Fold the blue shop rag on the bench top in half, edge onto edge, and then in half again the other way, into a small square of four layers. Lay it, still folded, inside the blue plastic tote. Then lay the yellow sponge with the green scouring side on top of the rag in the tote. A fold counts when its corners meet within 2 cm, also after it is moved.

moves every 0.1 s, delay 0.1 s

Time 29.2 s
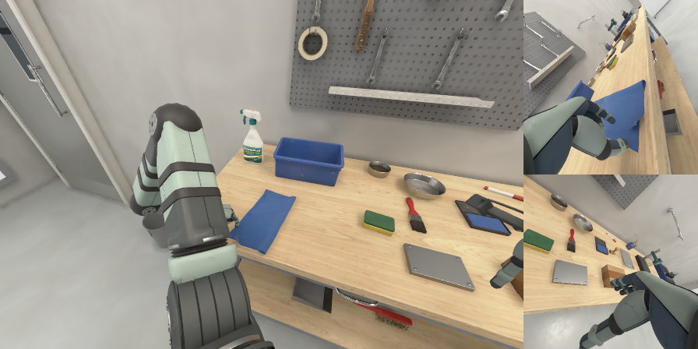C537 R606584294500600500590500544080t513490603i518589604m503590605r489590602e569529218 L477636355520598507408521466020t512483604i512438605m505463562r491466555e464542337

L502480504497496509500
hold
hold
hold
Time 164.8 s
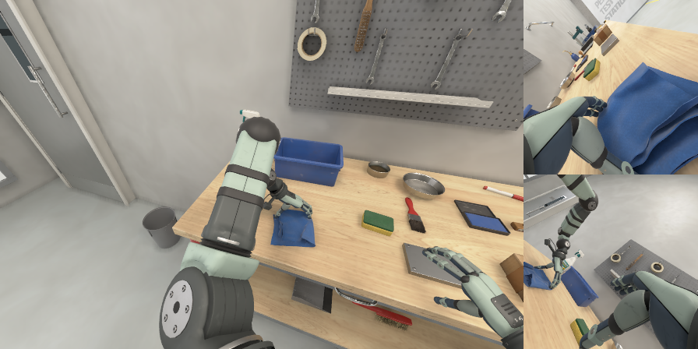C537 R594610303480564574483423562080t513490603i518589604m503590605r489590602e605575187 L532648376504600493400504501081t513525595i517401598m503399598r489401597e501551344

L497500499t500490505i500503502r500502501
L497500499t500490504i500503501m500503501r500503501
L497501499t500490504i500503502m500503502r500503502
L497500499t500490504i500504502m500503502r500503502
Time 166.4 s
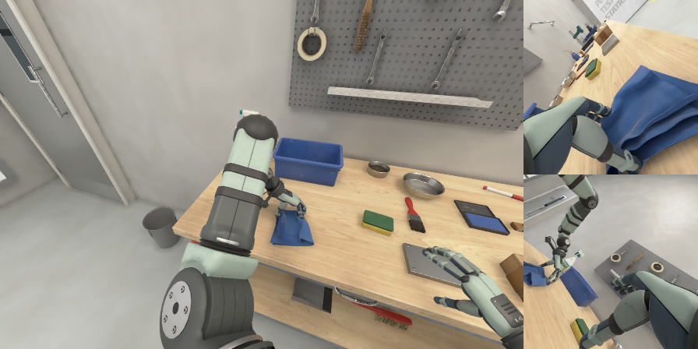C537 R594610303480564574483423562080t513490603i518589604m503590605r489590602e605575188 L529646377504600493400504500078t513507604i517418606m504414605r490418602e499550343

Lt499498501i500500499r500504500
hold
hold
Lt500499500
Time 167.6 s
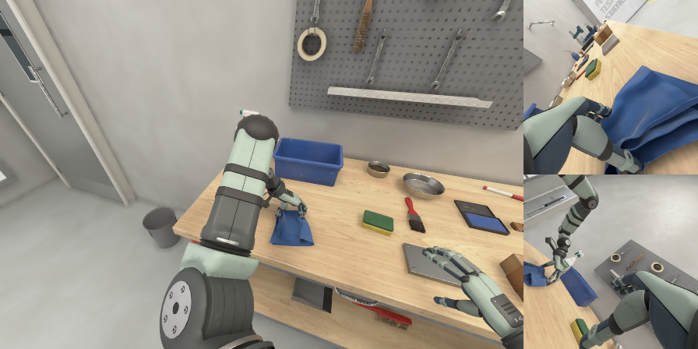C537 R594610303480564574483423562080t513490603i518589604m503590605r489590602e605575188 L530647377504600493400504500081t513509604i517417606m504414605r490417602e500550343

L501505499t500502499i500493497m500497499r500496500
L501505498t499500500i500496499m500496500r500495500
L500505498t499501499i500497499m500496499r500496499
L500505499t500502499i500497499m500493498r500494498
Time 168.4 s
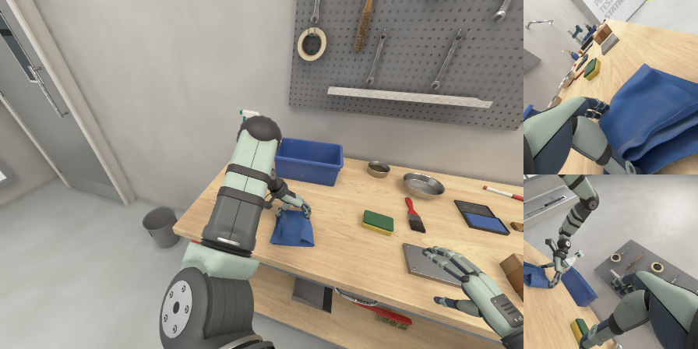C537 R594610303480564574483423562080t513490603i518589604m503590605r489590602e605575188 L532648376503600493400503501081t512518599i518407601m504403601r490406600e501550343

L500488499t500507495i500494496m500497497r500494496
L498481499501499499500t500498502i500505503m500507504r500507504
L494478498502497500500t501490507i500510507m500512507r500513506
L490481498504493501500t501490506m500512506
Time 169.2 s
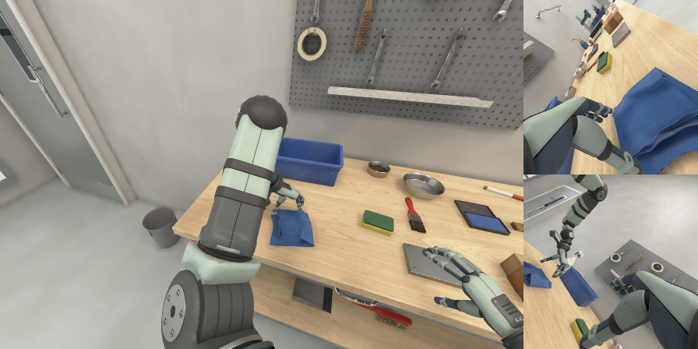C537 R594610303480564574483423562080t513490603i518589604m503590605r489590602e605575187 L526637377500600504402501482080t512510603i517419607m504416605r490418602e503539335

L483491501508486503500m500512500r500511500
L487492500506490502500t500493500i500505499m500511500r500511500
Lt500493500i500507500m500505500r500505500
Lt500491500i500505500m500505500r500504500
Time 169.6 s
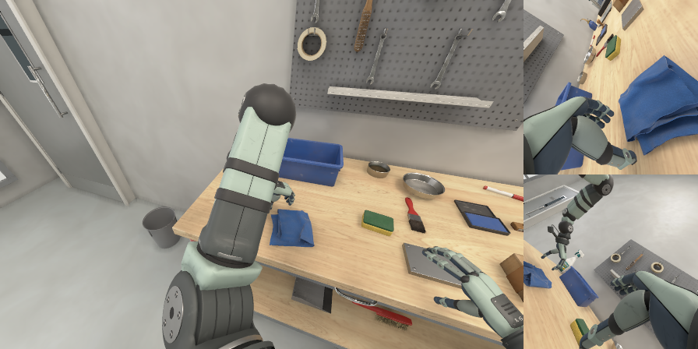C537 R594610303480564574483423562080t513490603i518589604m503590605r489590602e605575187 L520634378496599513406500466060t513500604i517425605m504428605r490430602e505533329

L499500500500500500500t500489500i500505500m500504500
Lt500495500i500504500
Lt500495500
Lt500496500m500501500
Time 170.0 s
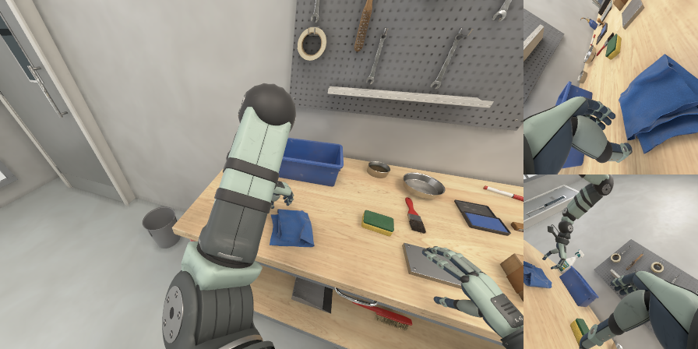C537 R594610303480564574483424562080t513490603i518589604m503590605r489590602e605575187 L520634378495599513406500466044t513490604i517433605m504434605r490433602e505533329

Lt501490499i500505499m500503499
L500500499501498500500t500498500i500503500m500502500r500502500
L499505501502492500500t500497500i500505500m500504500r500505500
L498511502504486501500t500499500i500501500m500501500r500505500
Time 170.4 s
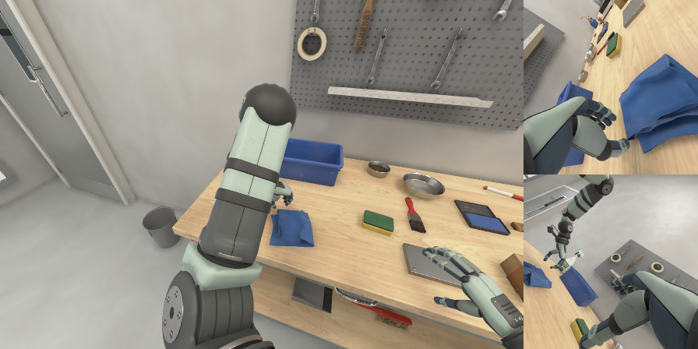C537 R594610303480564574483424562080t513490603i518589604m503590605r489590602e605575187 L520634379495599514407500463035t513483604i517437605m504436605r490434602e505532329

L498513502505483501500t500493500i500503500m500502500
L498512502505482501500t500498500i500501500m500502500
L497512502505482501500t500498500i500502500m500501500
L497511502505484501500t500493498i500506499m500504499
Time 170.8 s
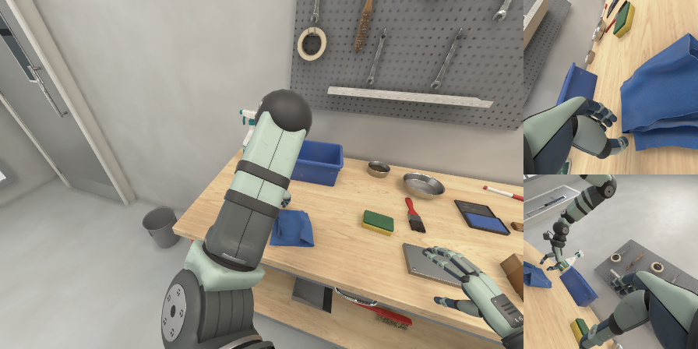C537 R594610303480564574483424562080t513490603i518589604m503590605r489590602e605575187 L519640380489598518420502441029t513480604i517439605m504439605r490439602e511534328

L498507501503491500500t500502500i501500500m499500500
hold
Li500497501m500499501
hold
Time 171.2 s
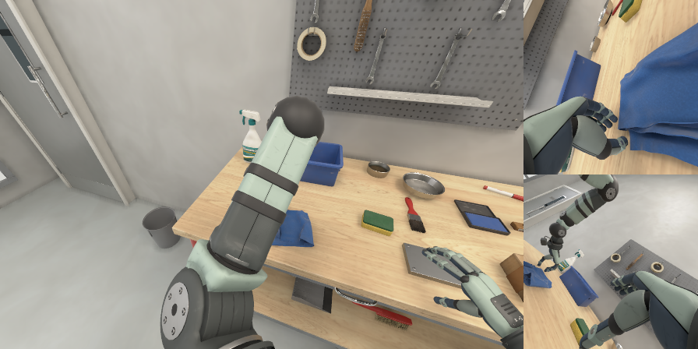C537 R594610303480564574483424562080t513490603i518589604m503590605r489590602e605575187 L518643381486597520427504432028t513481604i518440605m503440605r490439602e516537327

L499499498t500503500i500498500m500498500r500498500
L499504498501503500500i500498500m500498500
L498508498501505500500
L498508498
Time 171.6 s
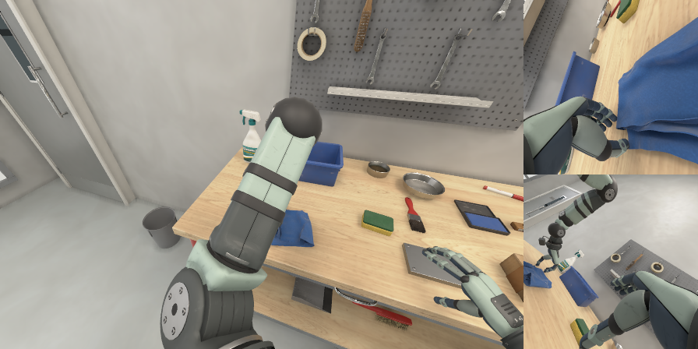C537 R594610303480564574483423562080t513490603i518589604m503590605r489590602e605575187 L518644381487597521425504434033t513483604i518438605m503438605r490437602e515537328

L498507498
L500504498500501499500
L500501498500500499500t500499501i500502500m500502500r500502500
L498501499500496500500t501498501m500501500r500505500
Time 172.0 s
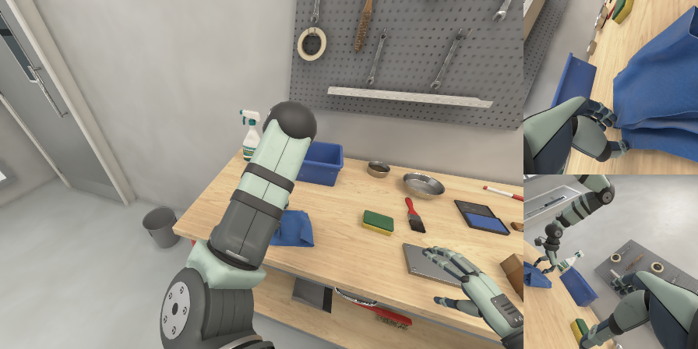C537 R594610303480564574483423562080t513490603i518589604m503590605r489590602e605575187 L518647381488597522424505436034t512484604i518438605m503438605r490437602e514539331

L496500499501493500500t501492499i500505499m500503499r500507500e511502494
L496501498501491499500t502486497i500508498m500504499r500506500
L496501498502490498500t502486497i500508498m500505499r500504500
L496500497503491496500i500506499r500503500
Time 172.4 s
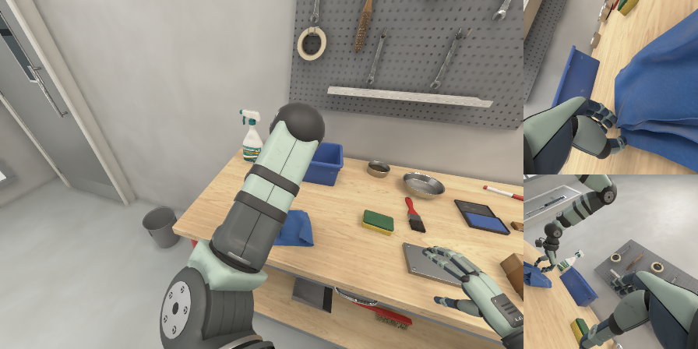C537 R594610303480564574483423562080t513490603i518589604m503590605r489590602e605575187 L516646381486597521431506428020t512475603i518444604m503441604r490444602e517539329

L496499497505493495500t501494499i500504500m500504500r500503500
L496499496507497494500t500496499i500504500m500503500r500503500
L497499496507501495500i500504500m500503500r500503500
L498498497504501497500t500496499i500504499m500504499r500504500
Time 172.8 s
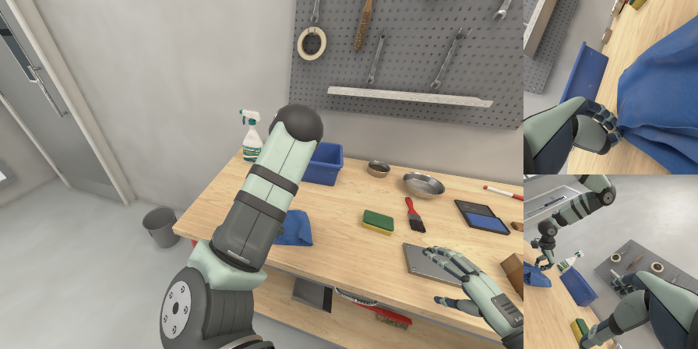C537 R594610303480564574483423562080t513490603i518589604m503590605r489590602e605575187 L515647380492596528438517424007t514467601i518449604m503446604r490447602e517540330

Li500503499
L499499498t500497500i500503500m500503500r500503500
Lt500497500i500503500r500502500
Lm500502500r500502500
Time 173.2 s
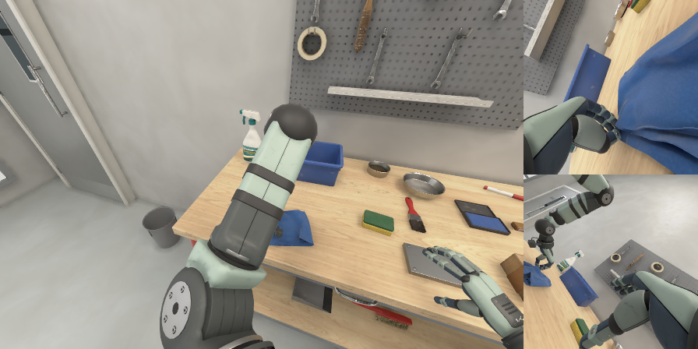C537 R594610303480564574483423562080t513490603i518589604m503590605r489590602e605575187 L515646379493595530438520424001t514464601i518452604m503449604r490451602e515541331

Lm500502500r500503500
Lt500501501i500502500
L499499499500502500500t500503501i500501500m500500501
L499500499499508500500t499504502r500502500
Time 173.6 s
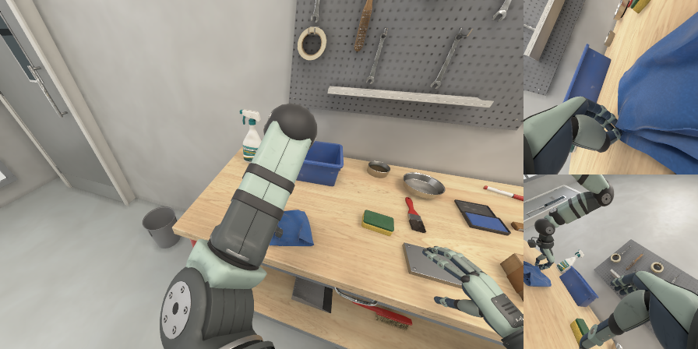C537 R594610303480564574483424562080t513490603i518589604m503590605r489590602e605575187 L515646379493595530438520424000t514464602i518452604m503451604r490453602e515541331

L499500499497514500500
L499500499497517500500t499503501i500499500
L498500499497518500500t500503501r500501500
L499500499497518500500i500499501
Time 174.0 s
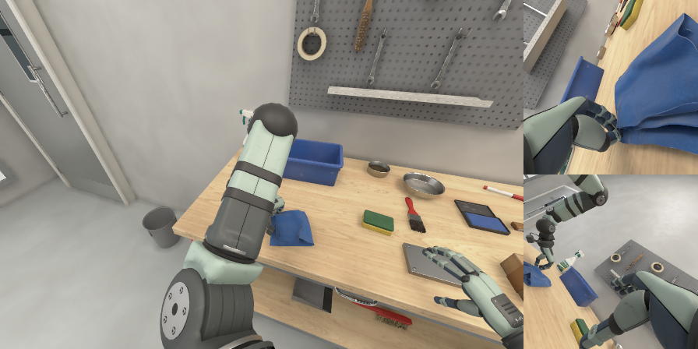C537 R594610303480564574483423562080t513490603i518589604m503590605r489590602e605575187 L515646379500596528423517439003t513467603i518452604m503450605r490455602e507542336

L499500499497517501500t500504501
L499500499497517501500
L500501499497518501500
L499501499497518502500
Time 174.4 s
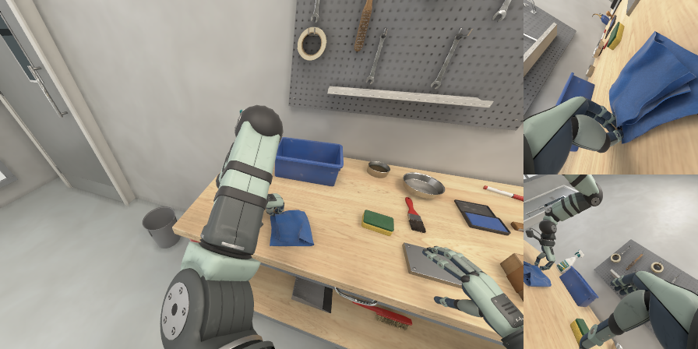C537 R594610303480564574483423562080t513490603i518589604m503590605r489590602e605575187 L516646379506597522409514461005t513468603i518452605m503450605r490456602e501544340

L499501499497517502500
L499501499497517502500
L499501499497515502500
L499501499498508501500
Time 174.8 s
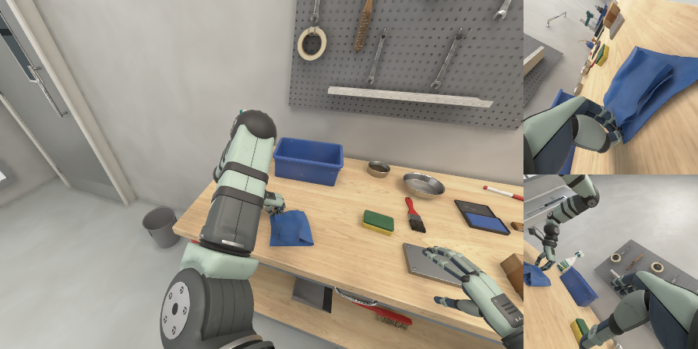C537 R594610303480564574483423562080t513490603i518589604m503590605r489590602e605575187 L516646379508598517402511486005t513469603i518452605m503450605r490456602e499547342

hold
L499501499500500501500
hold
L499499499
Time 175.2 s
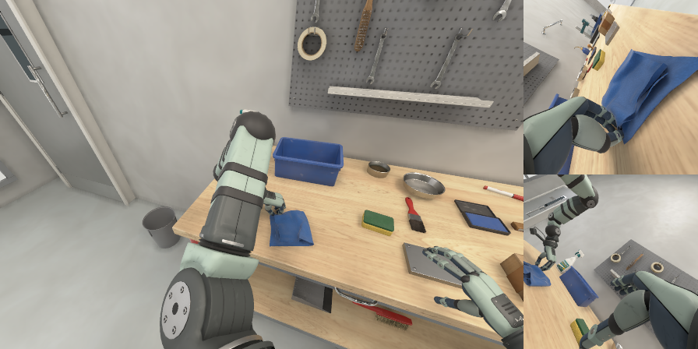C537 R594610303480564574483423562080t513490603i518589604m503590605r489590602e605575187 L516646379508599515401510491005t513469603i518452605m503450605r490456602e498548343

L500491501
L501483501t500502501i500499500
L501478495499501500500t500506501i500494501m500495501r499493501
L501480487498502500500t500514501i500486501m500487501r500486501
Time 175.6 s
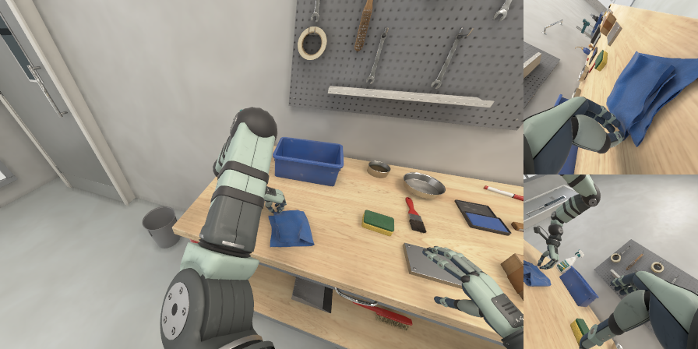C537 R594610303480564574483424562080t513490603i518589604m503590605r489590602e605575187 L516641379508599515401509491008t513471604i518451605m503450605r490455602e499546341

L501486477496504500500t500518500i500482500m500484500r500477500e498484490
L501492468495505501500m500486500e496486491
L501495465495506501500i500492499
L500496465495506501500m500496500
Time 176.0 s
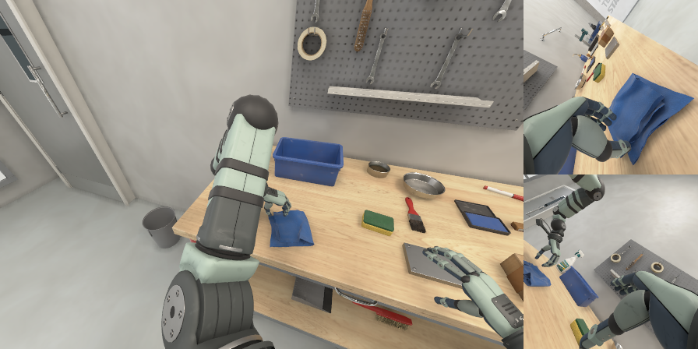C537 R594610303480564574483423562080t513490603i518589604m503590605r489590602e605575187 L517636368508599508400508497041t513488605i518434606m503434605r489434603e499539336

L501495465494506501500
L501495468495506501500i500499500
L500497480
L499499493499501500500
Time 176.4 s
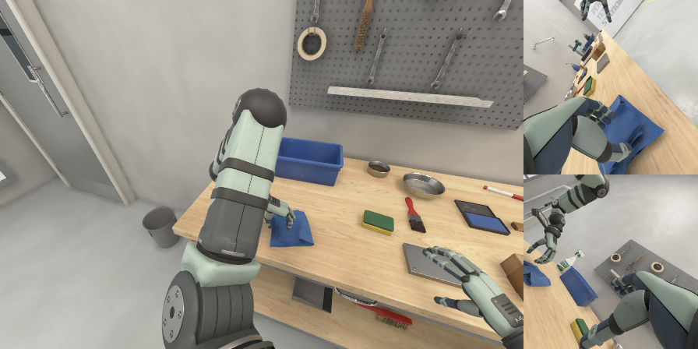C537 R594610303480564574483423562080t513490603i518589604m503590605r489590602e605575187 L517635355507600501400507505045t513490604i518432605m503432605r490432603e502535333

hold
hold
hold
hold
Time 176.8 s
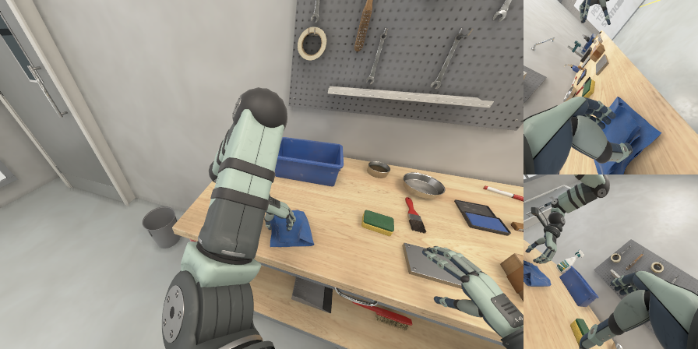C537 R594610303480564574483424562080t513490603i518589604m503590605r489590602e605575187 L517635354507600500400507505046t513490604i518432605m503432605r490432603e502535332

Lt500501500i500499500m500501500
Lt500506501i499493501m500512495r500506498
Lt500513501i497486501m501523483r500521489
Lt500518499i495482498m501528468r502534469
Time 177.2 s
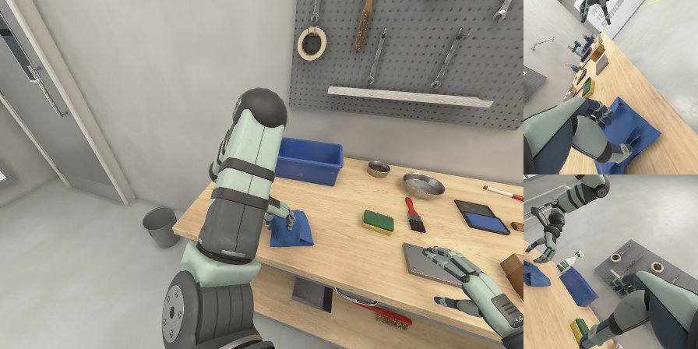C537 R594610303480564574483424562080t513490603i518589604m503590605r489590602e605575187 L517635354507600500400507505048t513493605i517428606m503438603r490435602e502535332

Lt500515498i496486497m501521466r502527461
Lm501510474r502514468
Lr501503483
Lm501500494
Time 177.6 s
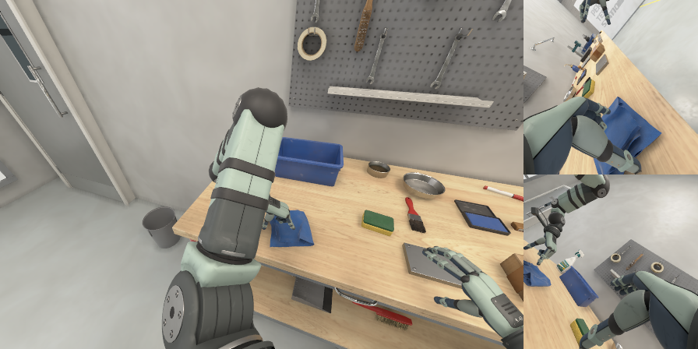C537 R594610303480564574483424562080t513490603i518589604m503590605r489590602e605575187 L517635354507600500400507505058t513509604i513414605m505463566r491466562e502535332

Lr500500495
hold
hold
hold
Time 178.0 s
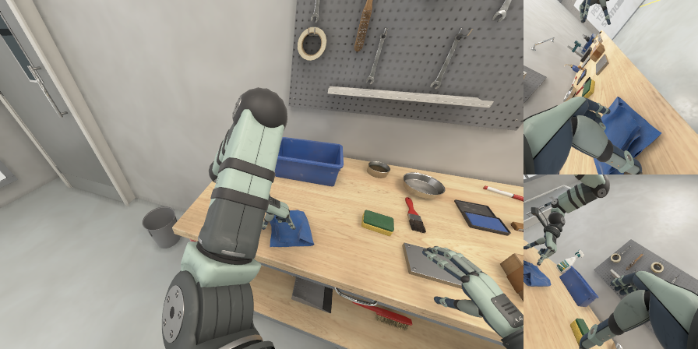C537 R594610303480564574483424562080t513490603i518589604m503590605r489590602e605575187 L517635354507600500400507505059t513510603i513414605m505463563r492466556e502535332

hold
hold
hold
hold
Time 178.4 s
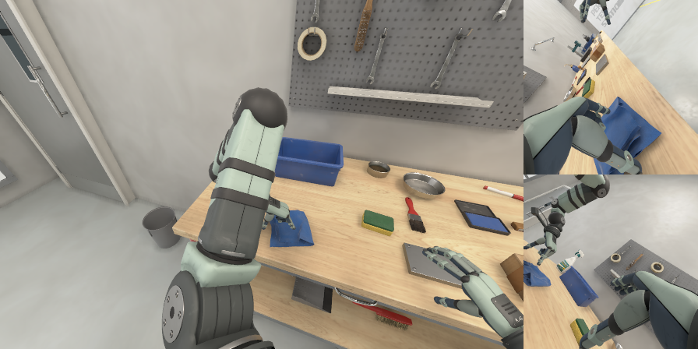C537 R594610303480564574483424562080t513490603i518589604m503590605r489590602e605575187 L517635354507600500400507505059t513510603i513414605m506463563r492466556e502535332

hold
hold
hold
hold
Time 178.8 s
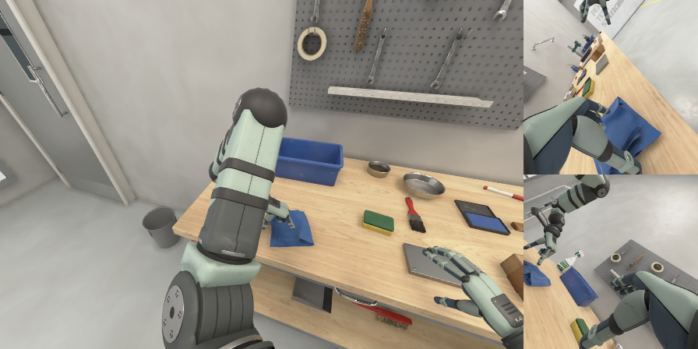C537 R594610303480564574483424562080t513490603i518589604m503590605r489590602e605575187 L517635354507600500400507505059t513510603i513414605m506463563r492466556e502535332

hold
hold
hold
hold
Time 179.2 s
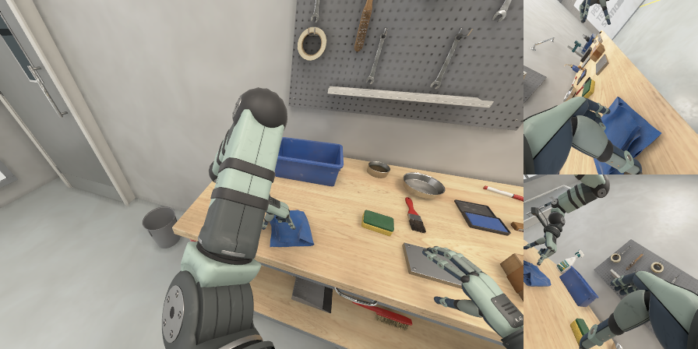C537 R594610303480564574483424562080t513490603i518589604m503590605r489590602e605575187 L517635354507600500400507505059t513510603i513414605m506463563r492466556e502535332

hold
hold
hold
hold
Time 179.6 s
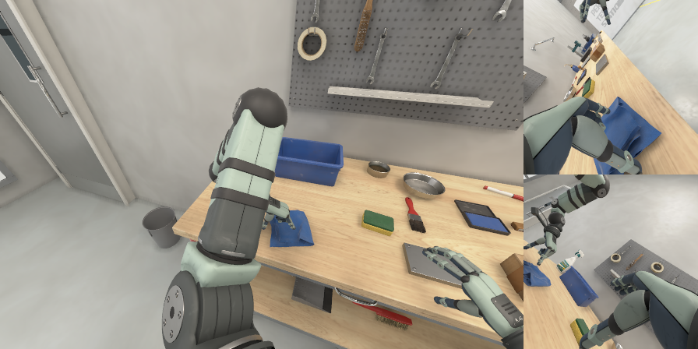C537 R594610303480564574483424562080t513490603i518589604m503590605r489590602e605575187 L517635354507600500400507505059t513510603i513414605m506463563r492466556e502535332

hold
hold
hold
hold
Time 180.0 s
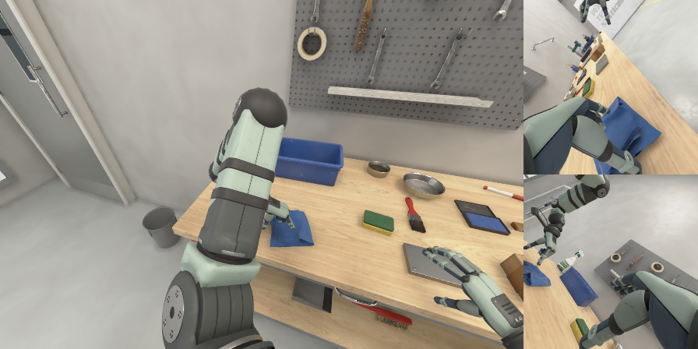C537 R594610303480564574483424562080t513490603i518589604m503590605r489590602e605575187 L517635354507600500400507505059t513510603i513414605m506463563r492466556e502535332

hold
hold
hold
hold
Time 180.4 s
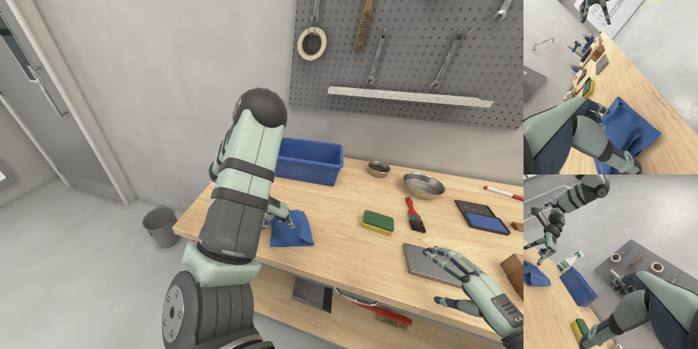C537 R594610303480564574483424562080t513490603i518589604m503590605r489590602e605575187 L517635354507600500400507505059t513510603i513414605m506463563r492466556e502535332

hold
hold
hold
hold
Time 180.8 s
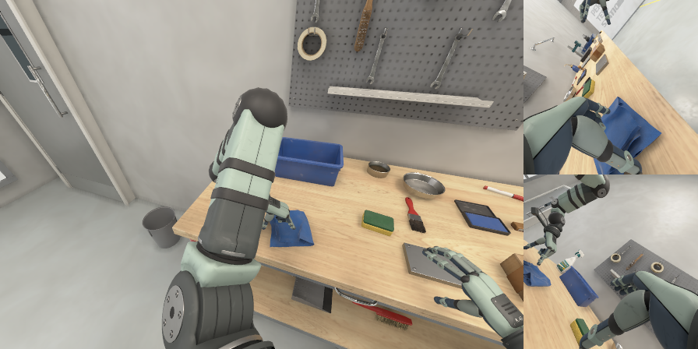C537 R594610303480564574483424562080t513490603i518589604m503590605r489590602e605575187 L517635354507600500400507505059t513510603i513414605m506463563r492466556e502535332

hold
hold
hold
hold
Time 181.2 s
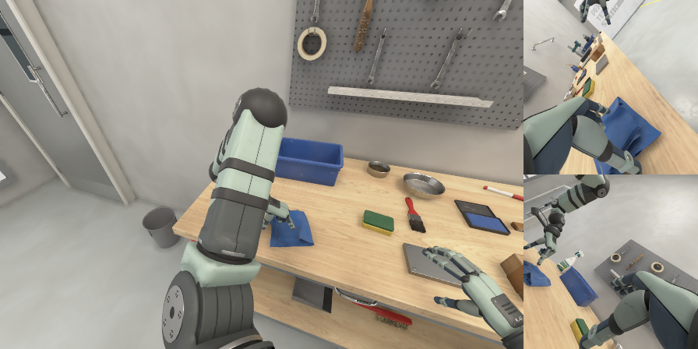C537 R594610303480564574483424562080t513490603i518589604m503590605r489590602e605575187 L517635354507600500400507505059t513510603i513414605m506463563r492466556e502535332

hold
hold
hold
hold
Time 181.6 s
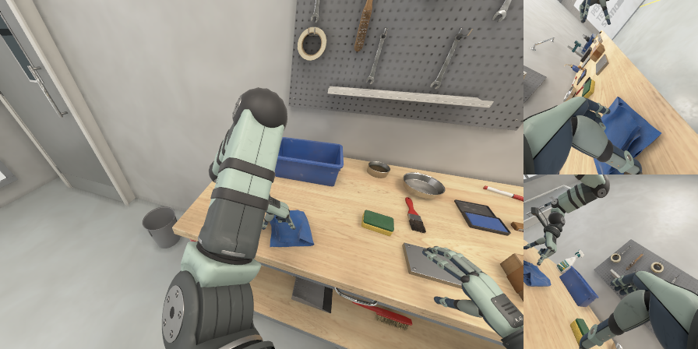C537 R594610303480564574483424562080t513490603i518589604m503590605r489590602e605575187 L517635354507600500400507505059t513510603i513414605m506463563r492466556e502535332

hold
hold
hold
hold
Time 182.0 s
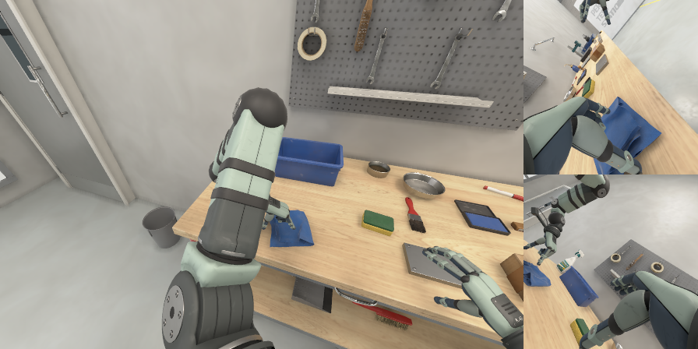C537 R594610303480564574483424562080t513490603i518589604m503590605r489590602e605575187 L517635354507600500400507505059t513510603i513414605m506463563r492466556e502535332

hold
hold
hold
hold
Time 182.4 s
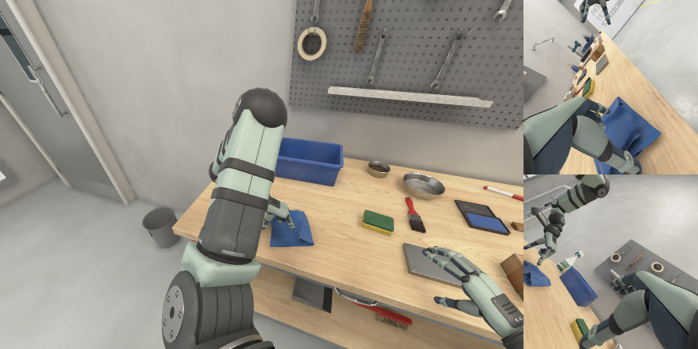C537 R594610303480564574483424562080t513490603i518589604m503590605r489590602e605575187 L517635354507600500400507505059t513510603i513414605m506463563r492466556e502535332

hold
hold
hold
hold
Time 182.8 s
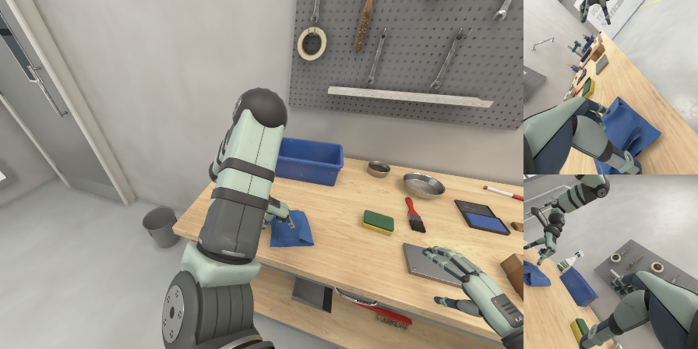C537 R594610303480564574483424562080t513490603i518589604m503590605r489590602e605575187 L517635354507600500400507505059t513510603i513414605m506463563r492466556e502535332

hold
hold
hold
hold
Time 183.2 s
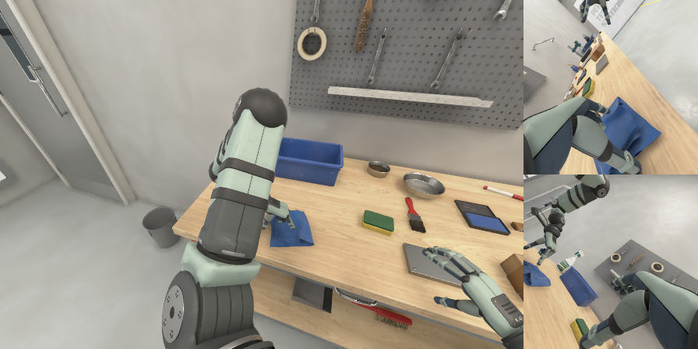C537 R594610303480564574483424562080t513490603i518589604m503590605r489590602e605575187 L517635354507600500400507505059t513510603i513414605m506463563r492466556e502535332

hold
hold
hold
hold
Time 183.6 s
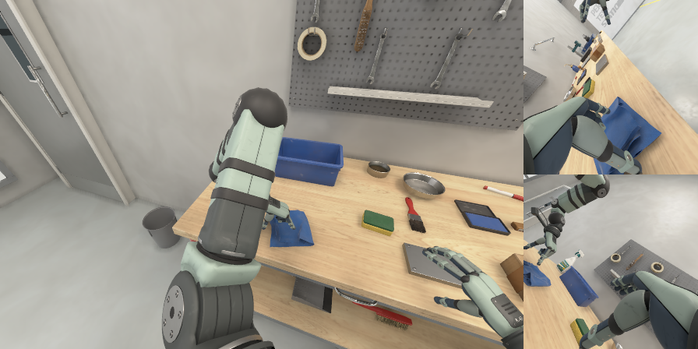C537 R594610303480564574483424562080t513490603i518589604m503590605r489590602e605575187 L517635354507600500400507505059t513510603i513414605m506463563r492466556e502535332

hold
hold
hold
hold
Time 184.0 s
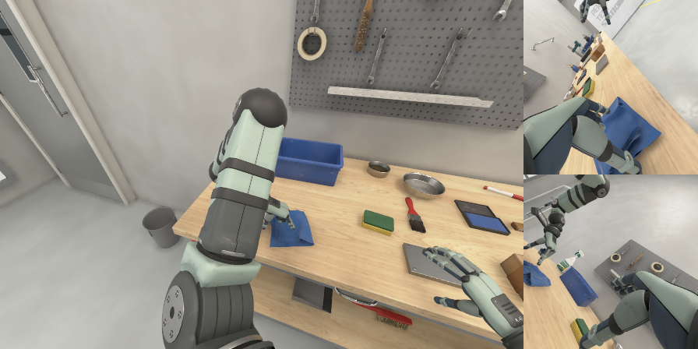C537 R594610303480564574483424562080t513490603i518589604m503590605r489590602e605575187 L517635354507600500400507505059t513510603i513414605m506463563r492466556e502535332

hold
hold
hold
hold
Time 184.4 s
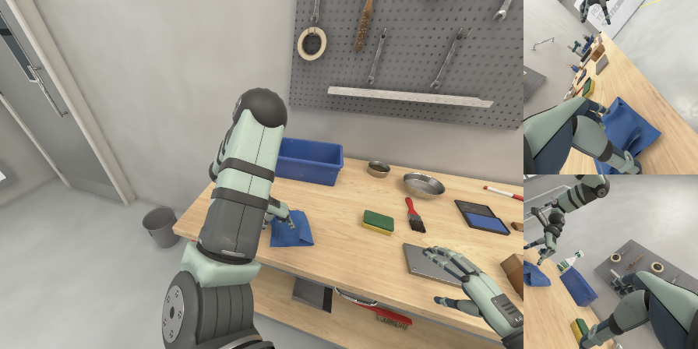C537 R594610303480564574483424562080t513490603i518589604m503590605r489590602e605575187 L517635354507600500400507505059t513510603i513414605m506463563r492466556e502535332

hold
hold
hold
hold
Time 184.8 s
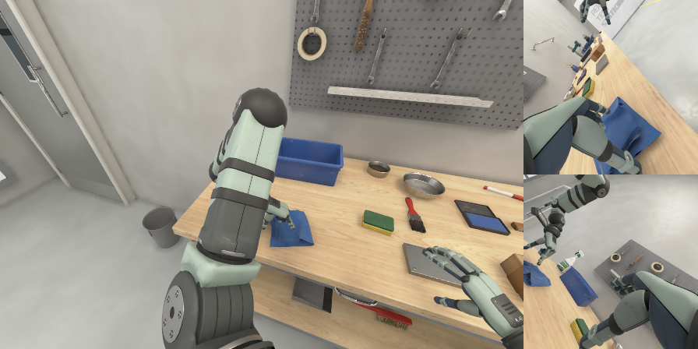C537 R594610303480564574483424562080t513490603i518589604m503590605r489590602e605575187 L517635354507600500400507505059t513510603i513414605m506463563r492466556e502535332

hold
hold
hold
hold
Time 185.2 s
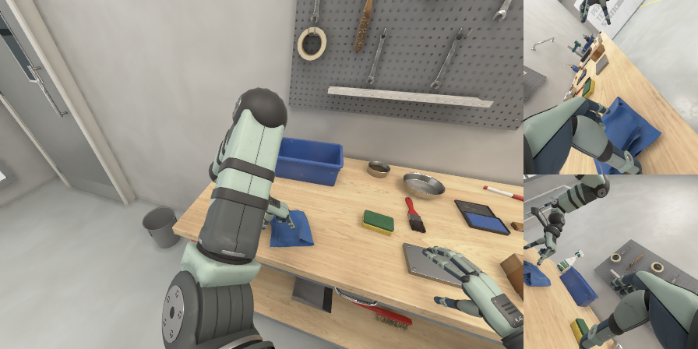C537 R594610303480564574483424562080t513490603i518589604m503590605r489590602e605575187 L517635354507600500400507505059t513510603i513414605m506463563r492466556e502535332

hold
hold
hold
hold
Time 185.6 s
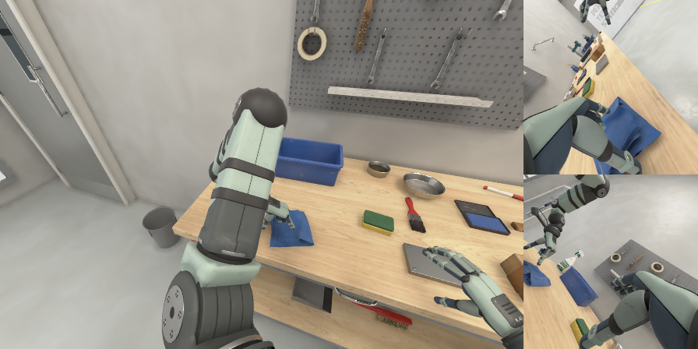C537 R594610303480564574483424562080t513490603i518589604m503590605r489590602e605575187 L517635354507600500400507505059t513510603i513414605m506463563r492466556e502535332

hold
hold
hold
hold
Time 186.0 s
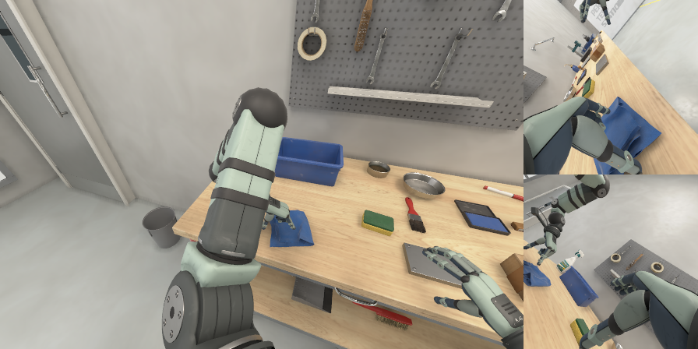C537 R594610303480564574483424562080t513490603i518589604m503590605r489590602e605575187 L517635354507600500400507505059t513510603i513414605m506463563r492466556e502535332

hold
hold
hold
hold
